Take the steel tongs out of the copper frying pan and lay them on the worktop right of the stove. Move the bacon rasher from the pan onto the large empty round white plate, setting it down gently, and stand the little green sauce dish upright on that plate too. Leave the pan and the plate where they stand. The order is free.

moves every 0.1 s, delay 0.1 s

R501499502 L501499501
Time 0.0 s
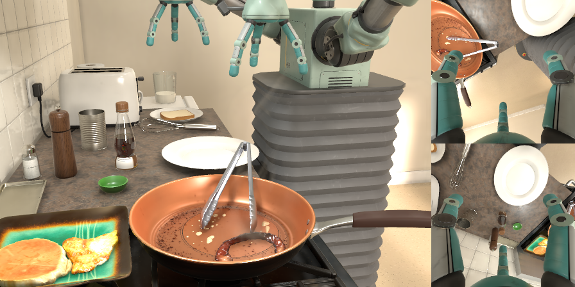C518 R476523536500600500517500401142t500418647i571541647m429541647e485483603 L527531471500600500483500599142t500582647i571459647m429459647e585482432

hold
L502499500500499500500
L502499498500498501500
L503499496501496501500
L504500493501495501500e508505498
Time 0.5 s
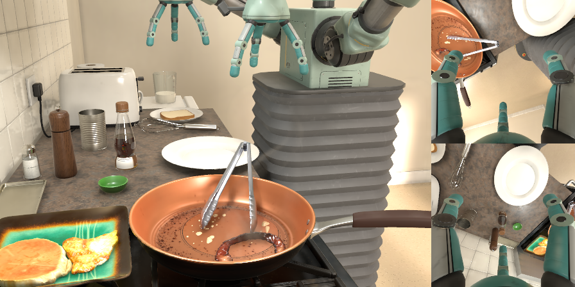C518 R476523536500600500517500401142t500418647i571541647m429541647e485483603 L527532470500600500482500598142t500582647i571459647m429459647e585482432

L505500491501494501500e510506497
L506501489501492502500e512508497
L507502488502491502500e513513495
L507504487503490502500e515516494
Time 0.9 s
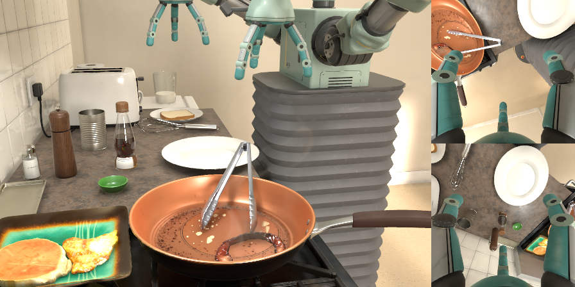C518 R476523536500600500517500401142t500418647i571541647m429541647e485483603 L528532466498600502473497596142t500582647i571459647m429459647e589485431

L507505486504489502500e514518494
L507507486504489501500e514520493
L507509486505488501500e513523493
L506512487505489501500e511525493
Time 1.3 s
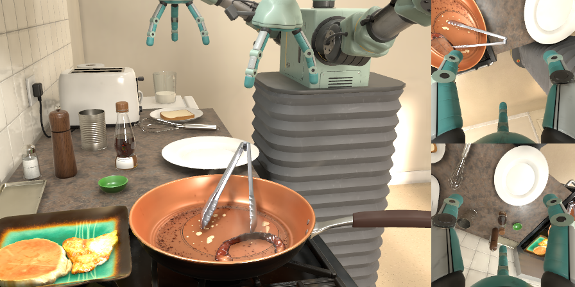C518 R476523536500600500517500401142t500418647i571541647m429541647e485483603 L531535461495600507461492592142t500582647i571459647m429459647e595492428

L505513489506489501500e510527493
L503515490506489501500e506530493
L501516493507490500500e502531493
L498517495507491500500
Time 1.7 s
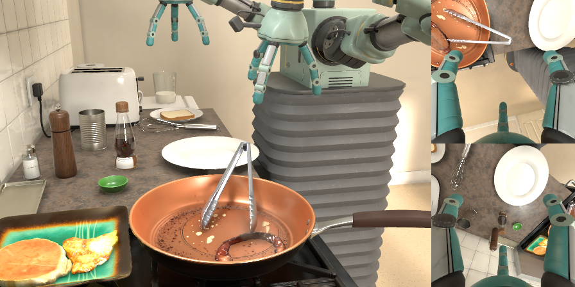C518 R476523536500600500517500401142t500418647i571541647m429541647e485483603 L532540457492599514449484584142t500582647i571459647m429459647e599502426

L495518499507492500500e493531494
L493518502507493499500e489531494
L490518505506495498500e484532494
L487517507505496498500e479531495
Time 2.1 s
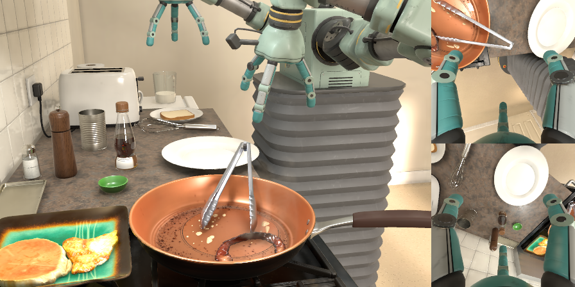C518 R476523536500600500517500401142t500418647i571541647m429541647e485483603 L529547456491597523441477577142t500582647i571459647m429459647e597514423

Re500501498 L485516510504497498500e474528496
L483513512503498498500e471525496
R502499501e500502497 L481510514502499498500e467519499
Re501500497 L479508516500500497500e463514500
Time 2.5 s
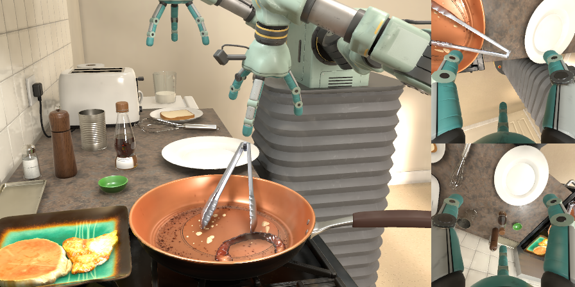C518 R476523536500600500517500401142t500418647i571541647m429541647e485483603 L523553459493596527437474574142t500582647i571459647m429459647e590523422

L479505516e463508501
L479502517497501498500e462504502
L480500516496501498500e464500503
L481498515494501498500e464495504
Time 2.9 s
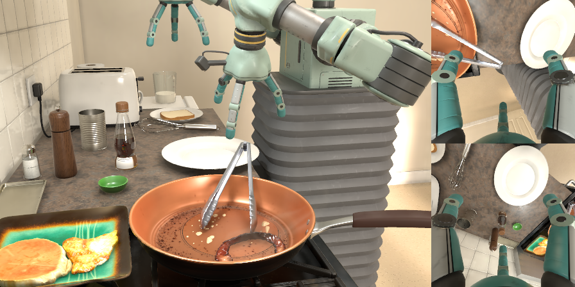C518 R476523536500600500517500401142t500418647i571541647m429541647e485483603 L515555465496597526437478574142t500582647i571459647m429459647e577527422

Re500501498 L482496514494501498500e467490505
Re500502496 L484495513493501498500e469488506
L485493511493501499500e472486507
L487492509492500499500e474486507
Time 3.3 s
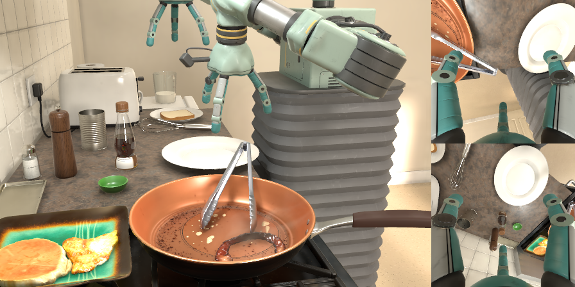C518 R476523536500600500517500401142t500418647i571541647m429541647e485483603 L509554469500598518437485577142t500582647i571459647m429459647e565524424

L488491508492500500500e479484506
L490492507492500500500e480483507
L491491506493499500500e484483506
L493492505493499500500
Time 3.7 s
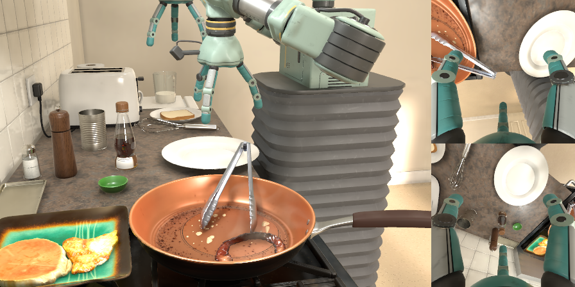C518 R476523536500600500517500401142t500418647i571541647m429541647e485483603 L504552471500600509437493578142t500582647i571459647m429459647e557518426

L495493504494499500500
L496494503495499500500
L497494502496500500500
Le495493503
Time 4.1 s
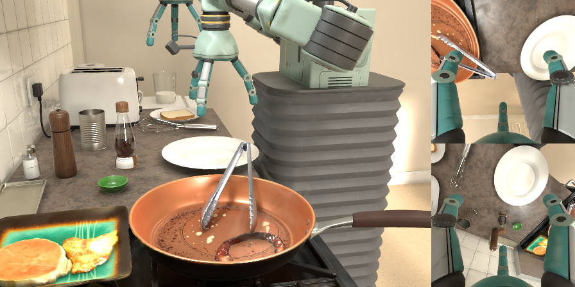C518 R476523536500600500517500401142t500418647i571541647m429541647e485483603 L502550472500600502436499577142t500582647i571459647m429459647e553514428

hold
hold
hold
hold
hold
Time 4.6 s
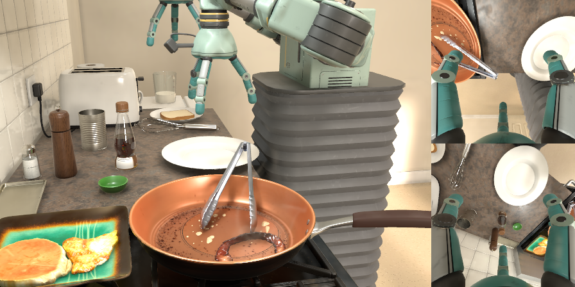C518 R476523536500600500517500401142t500418647i571541647m429541647e485483603 L501549471501600500437500577142t500582647i571459647m429459647e552512428

L501498502
L502497503
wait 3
R502499514500496500500 L487504502t500497500i497502500m503502500
R502499528500491500500 L473511503t500488500i490506500m510506500
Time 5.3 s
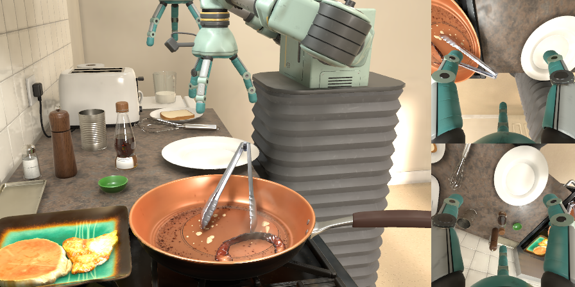C518 R476523536500600500517500401142t500418647i571541647m429541647e485483603 L502549472500600500437500577142t500582647i571459647m429459647e552512428

R501499546500486500500 L456518505t500488500i490506500m510506500
R500500556499484500500 L447521507t500490500i491505500m510505500
R502500561500482500500 L441524506t500494500i490505500m510505500
R503501560500482500500 L440525504t500495500i490505500m510506500
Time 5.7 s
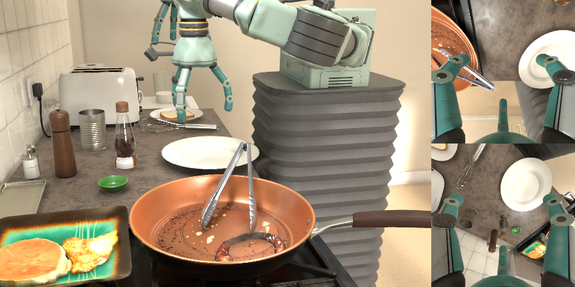C518 R476523549499600500531500405142t500418647i571541647m429541647e483483616 L488554473501600501437500577122t500569647i560465647m440465647e542514432

R505500559501481500500 L441525501t500495500i491505500m508505500
R505500559500482499500 L442525500t500494500i497502500m503502500
R503499559500481499500 L443525501t500493500i498502500m502501500
R501500559500482499500 L445526503t500500501i495503500m505503500
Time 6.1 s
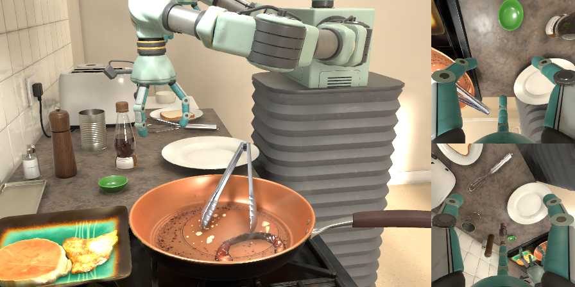C518 R477524570499600500552500414142t500418647i571541647m429541647e485484637 L466564473501600501437501577102t500562647i550471647m450471647e528517441

R500500558501482500500 L450530503t500491500i481511498m519511498
R502501555501483500500 L458536503t500497500i500500499m500500499
R504500544500486500500 L470538502t500498499i505497500m495497500
R504499531500489500500 L481537502
